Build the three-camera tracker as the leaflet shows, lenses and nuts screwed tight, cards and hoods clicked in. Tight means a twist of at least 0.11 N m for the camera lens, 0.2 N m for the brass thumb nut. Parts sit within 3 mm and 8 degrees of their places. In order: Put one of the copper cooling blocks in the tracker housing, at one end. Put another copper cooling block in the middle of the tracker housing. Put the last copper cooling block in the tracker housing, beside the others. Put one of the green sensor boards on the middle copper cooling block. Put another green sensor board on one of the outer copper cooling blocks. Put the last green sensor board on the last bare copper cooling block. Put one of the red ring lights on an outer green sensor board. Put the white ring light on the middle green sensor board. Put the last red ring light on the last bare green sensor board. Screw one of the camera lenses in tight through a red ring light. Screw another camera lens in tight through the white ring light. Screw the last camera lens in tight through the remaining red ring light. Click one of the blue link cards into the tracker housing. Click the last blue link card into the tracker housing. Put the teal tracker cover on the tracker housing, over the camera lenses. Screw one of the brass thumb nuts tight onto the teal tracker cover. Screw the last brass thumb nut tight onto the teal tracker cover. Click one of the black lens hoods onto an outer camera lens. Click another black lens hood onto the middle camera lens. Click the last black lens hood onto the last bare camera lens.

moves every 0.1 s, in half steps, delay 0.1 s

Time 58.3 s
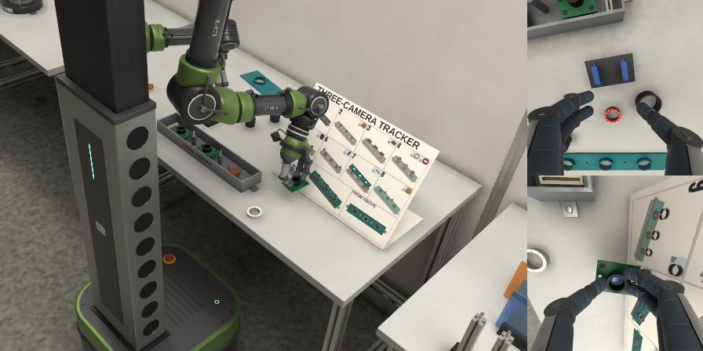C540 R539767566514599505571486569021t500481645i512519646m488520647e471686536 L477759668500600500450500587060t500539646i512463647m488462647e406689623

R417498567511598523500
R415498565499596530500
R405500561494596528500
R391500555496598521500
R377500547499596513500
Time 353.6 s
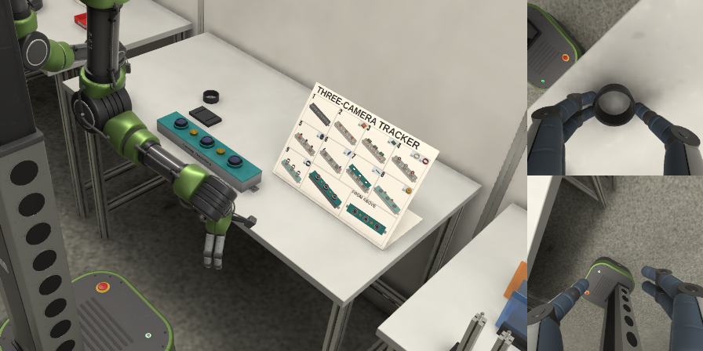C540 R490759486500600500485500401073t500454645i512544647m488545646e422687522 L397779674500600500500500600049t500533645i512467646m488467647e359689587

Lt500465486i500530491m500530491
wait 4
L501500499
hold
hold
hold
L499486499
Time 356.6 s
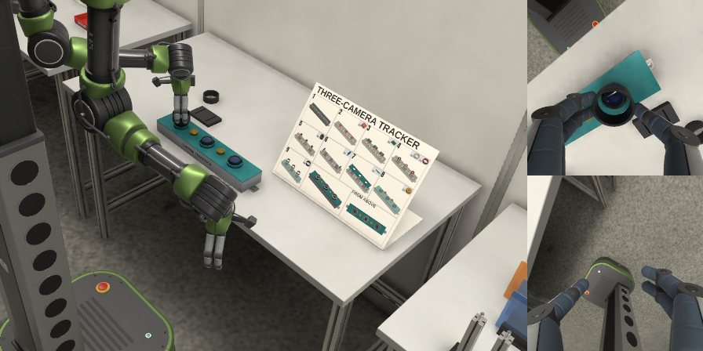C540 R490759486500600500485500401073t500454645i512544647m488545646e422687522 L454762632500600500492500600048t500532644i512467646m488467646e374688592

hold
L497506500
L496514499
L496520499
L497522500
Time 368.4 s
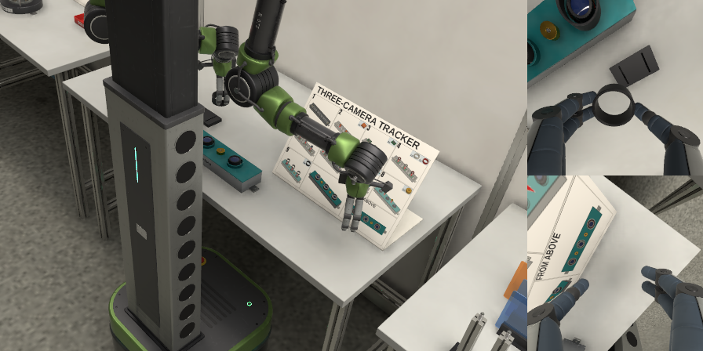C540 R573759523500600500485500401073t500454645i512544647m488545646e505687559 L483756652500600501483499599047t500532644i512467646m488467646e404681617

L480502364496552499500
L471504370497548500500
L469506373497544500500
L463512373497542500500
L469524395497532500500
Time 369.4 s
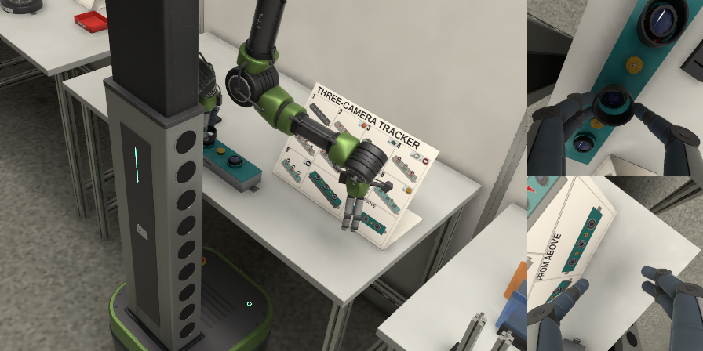C540 R573759523500600500485500401073t500454645i512544647m488545646e505687559 L475761610500600500535500594047t500532644i512467646m488467646e416680656

hold
L501508499
L503516497499500501500
L501522496
L500524497
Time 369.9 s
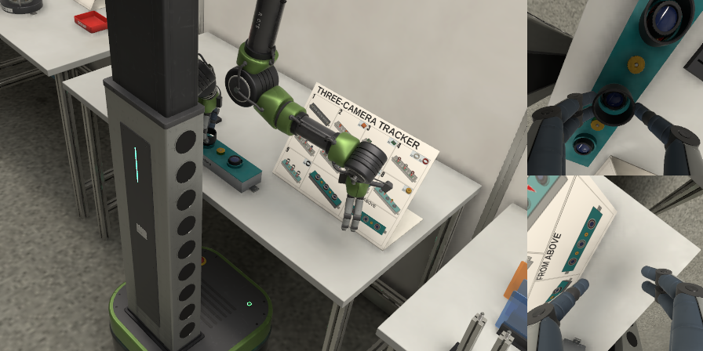C540 R573759523500600500485500401073t500454645i512544647m488545646e505687559 L476763610500600499535501594047t500532644i512467646m488467646e416680655

L499522499
L499520501
L499514501
L499512499499500499500
L499504499
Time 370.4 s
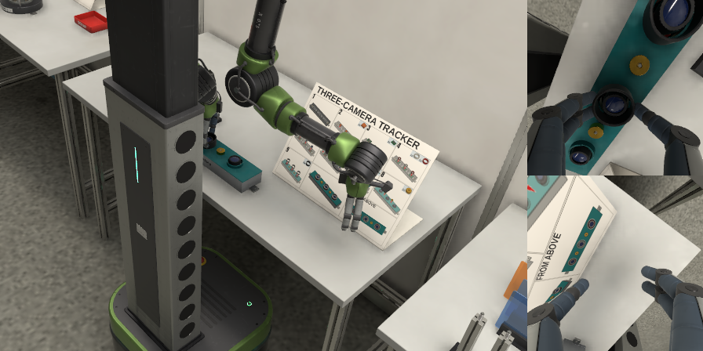C540 R573759523500600500485500401073t500454645i512544647m488545646e505687559 L476767610500600499535501594047t500531644i512467646m488467646e417681654

hold
Lt500467488i500531490m500530490
hold
L499504499
L499508499
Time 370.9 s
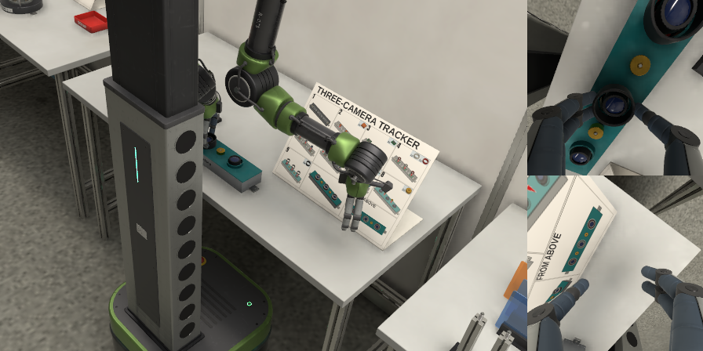C540 R573759523500600500485500401073t500454645i512544647m488545646e505687559 L476767610500600499535501594047t500532644i512467646m488467646e417681654

L499514499
L500520500
L500522500
L500522500t500465486i500529491m500528492
L499516499
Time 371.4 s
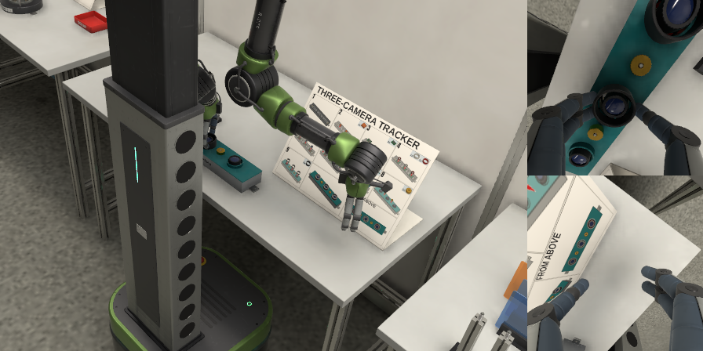C540 R573759523500600500485500401073t500454645i512544647m488545646e505687559 L476768609500600499535501594047t500532644i512468646m488468646e417681654

L499506499
L500498500
L500492500
L499490499
hold
hold
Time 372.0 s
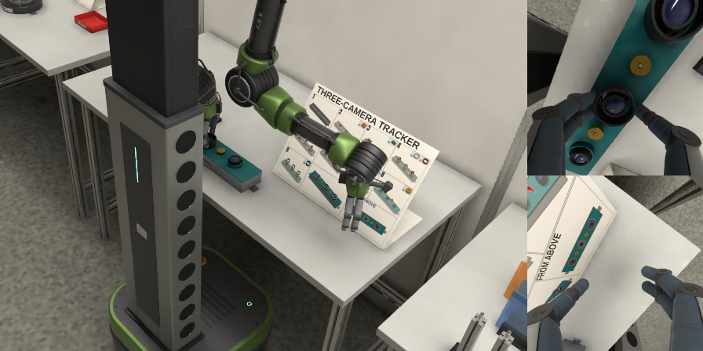C540 R573759523500600500485500401073t500454645i512544647m488545646e505687559 L476768610500600498535501594047t500532644i512468646m488468646e416681654

hold
R500456500 L499496499t500473491i500522494m500522494
R501412501500498497500 L499498499t500490498i500508499m500508499
R504368507494498486500 Lt500501500i500499500m500499500
R506346514490496470500 L499496499t500502500i500498500m500498500
R514336525487496462500 L500486500t500502500i500497500m500497500
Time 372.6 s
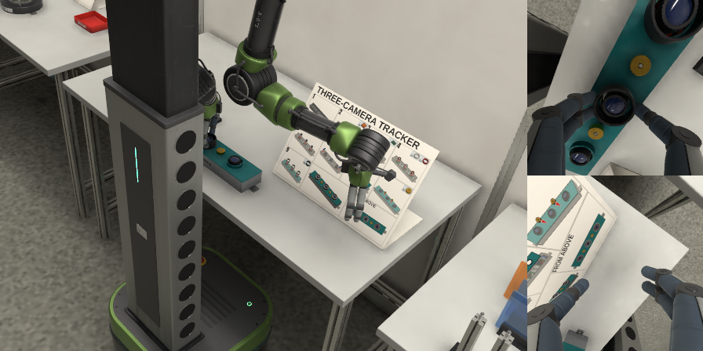C540 R574748524502600499486499401073t500454645i512544647m488545646e503686560 L476767609500600498535501594050t500534644i512467647m488467646e417681654

R526334540490496459500 L500474503t500503500i500496500m500496500
R547348561497496469500 L504454516501496501500t500505501i500495500m500495500
R565368579504494482500 L511440534501492501500t500505501
R584408595510494501500 L523444565500482500500i500497500m500497500
R595444606513494516500 L534460593501472499500
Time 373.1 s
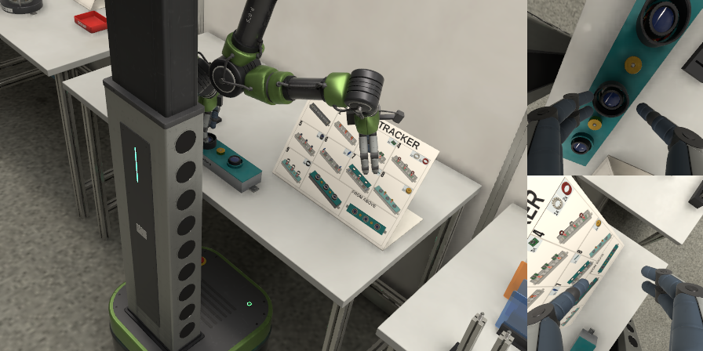C540 R581716533525597494488497401073t500454645i512544647m488545646e495684562 L476761612500600499533501594061t500540645i512462647m488462646e413679654

R599472613511494525500 L538478614503464500500
R598488614509494528500 L541490623503458500500
R595494617506494528500 L543498630503454500500
R592496626501494527500 L544502637503454500500
R592498637501496521500 L543510633503456500500
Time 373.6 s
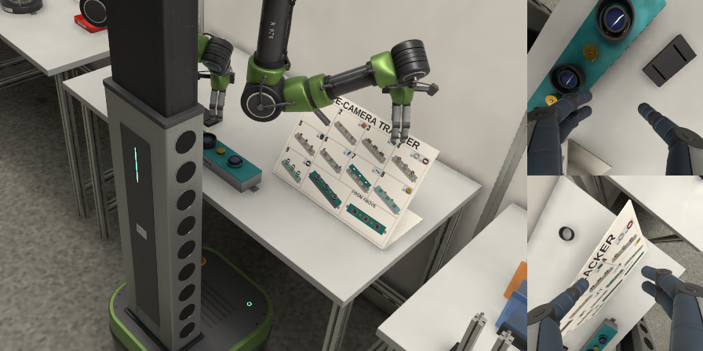C540 R600709555510600500492501400073t500454645i512544647m488545646e515689547 L484756633499600498509502600064t500541645i512460647m488460646e401679633

R595500645501496513500 L536520617503464500500
R596516647500496506500 L526522588504474499500
R592544640501494501500 L514516551
R582578624 L506508523
R565612602503496497500
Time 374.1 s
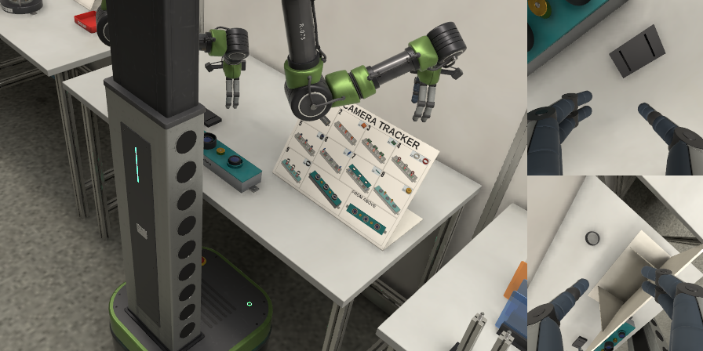C540 R620712583499600499496499400073t500454645i512544647m488545646e540687550 L491759655500600499486501599064t500541645i512460647m488460646e412684617

R551638576503496497500
R535658555 L497500500500500500500
R524670538
R517674525500498497500
R510662516500496497500
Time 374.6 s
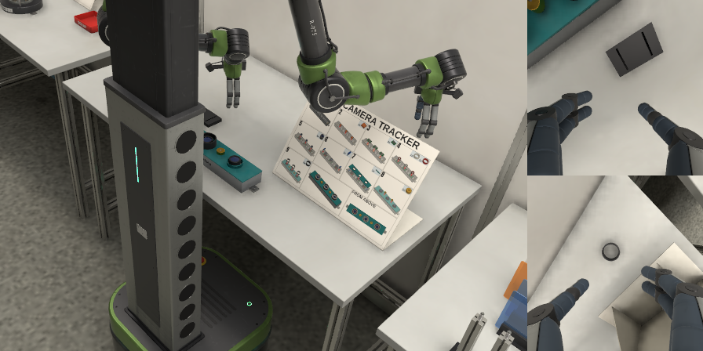C540 R630736598499600500498500400073t500454645i512544647m488545646e548684555 L491759656500600500485500599064t500541645i512460647m488460646e413684617

R503636508
R497600503
R497556500
hold
hold
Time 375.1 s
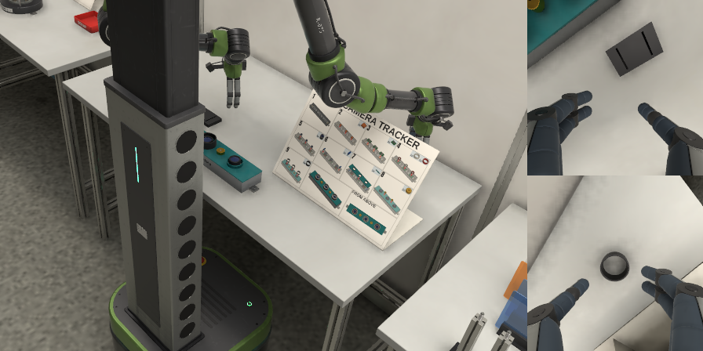C540 R632765601499600500500500400073t500454645i512544647m488545646e554682558 L491759656500600500485500599064t500541645i512460647m488460646e413684617

R499502499
hold
hold
R499520501t500503500i500497500m500496500
R500540503t500505500i500495500m500495500
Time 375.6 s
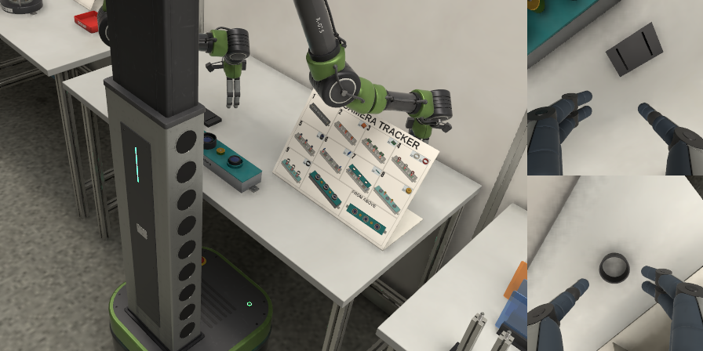C540 R632766601500600500500500400073t500454645i512544647m488545646e554682558 L491759656500600500485500599064t500541645i512460647m488460646e413684617

R500554503t500505500m500495500
R500554503501500499500t500505500i500495500m500495500
R499544501t500505500i500495500m500495500
R497532500t500505500i500495500m500495500
Rt500505500i500495500m500495500
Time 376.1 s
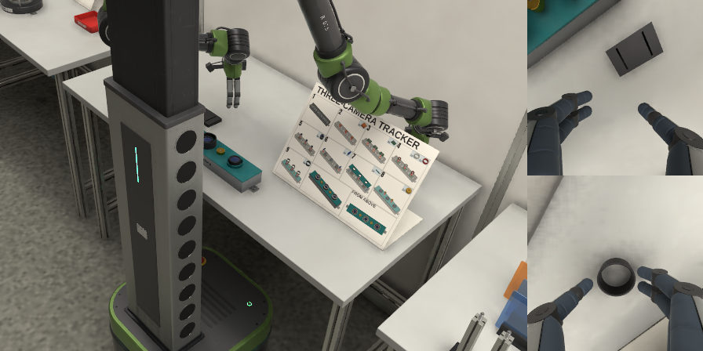C540 R632776602500600500500500400060t500461645i512538647m488538646e560679560 L491759656500600500485500599064t500541645i512460647m488460646e413684617

Rt500505500i500495500m500495500
Rt500505500i500495500m500495500
Rt500499500i500495500m500501500
R499500499t500513497i500490498m500491498
Rt500527491i500480495m500480495
Rt500538485i500473491m500472492
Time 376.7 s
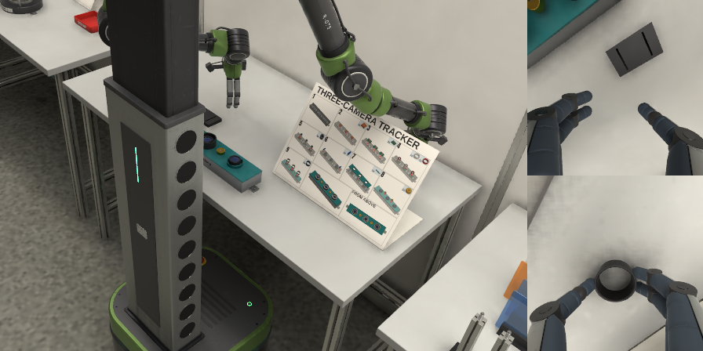C540 R632778602500600500500500400049t500466645i512532647m488533646e561679560 L491759656500600500485500599064t500541645i512460647m488460646e413684617

Rt500535486i500472491m500472492
Rt500535486i500471490m500470491
hold
R497492500
R497480500
R492460503500496500500
R483436509500490500500
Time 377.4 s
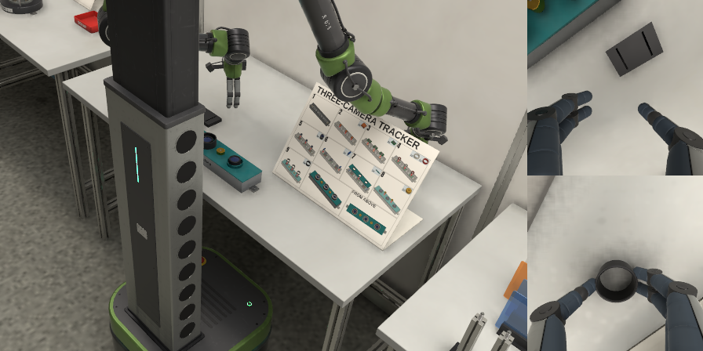C540 R632777602500600500500500400047t500468644i512532646m488533646e561679560 L491759656500600500485500599064t500541645i512460647m488460646e413684617

R458420523500478500500
R424418543500464500500
R391428561500454500500
R370448574499446501500
R359466579499440501500
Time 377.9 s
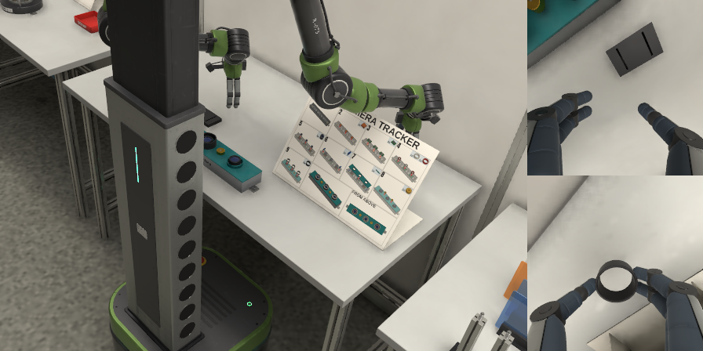C540 R622763608501600501517500401047t500468644i512532646m488533646e548684558 L491759656500600500485500599064t500541645i512460647m488460646e413684617

R354482584499434501500
R352492584500432500500
R349498581500428500500
R346500575501426501500
R345500571500424503500
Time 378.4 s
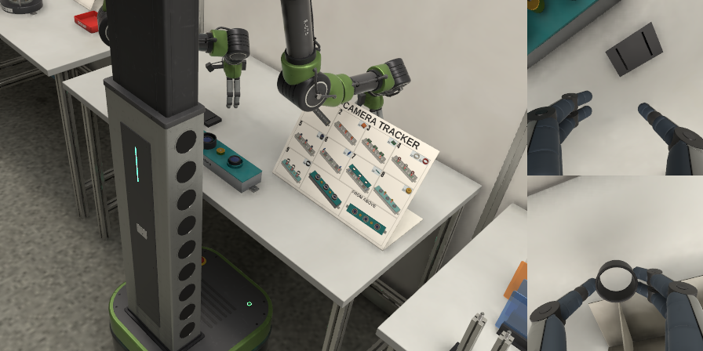C540 R596759623501600499555499416047t500468644i512532646m488533646e536687558 L491759656500600500485500599064t500541645i512460647m488460646e413684617

R342500563500422503500
R339500554499420501500
R337500536501420501500
R333500514501420501500
R336500483501422501500
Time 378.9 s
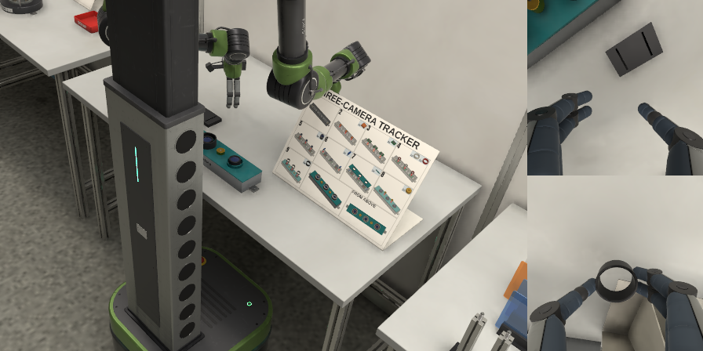C540 R561759637502600499592498462047t500468644i512532646m488533646e529688560 L491759656500600500485500599064t500541645i512460647m488460646e413684617

R342500452499422501500
R353502421499424501500
R365502400499426501500
R377502383500428503500
R387502373500432503500
